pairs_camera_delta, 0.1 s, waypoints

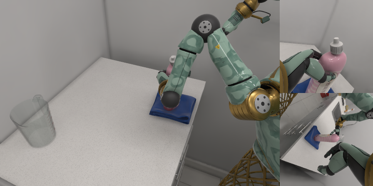R 317 -221 845, -25 34 91, -72 56 -41, 18, tips 13 18 104, 13 60 105, 6 37 62. L 130 -64 791, 63 -16 76, 74 42 -52, 44, tips 13 -16 104, 17 -73 107, 3 -72 105. Camera 632, -1 -77 -64

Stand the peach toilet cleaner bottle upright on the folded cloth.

R: position x=+1 y=+0 z=+0 grip=-1 thumb thumb_x=-1 thumb_y=+0 thumb_z=+0 index index_x=+0 index_y=+1 index_z=+0 middle middle_x=+0 middle_y=+0 middle_z=+0 | L: position x=+0 y=+0 z=+0 rotation rx=+0.0 ry=-0.4 rz=-0.3 grip=-10 thumb thumb_x=+0 thumb_y=+1 thumb_z=+0 index index_x=+0 index_y=-1 index_z=+0 middle middle_x=-1 middle_y=+0 middle_z=+0
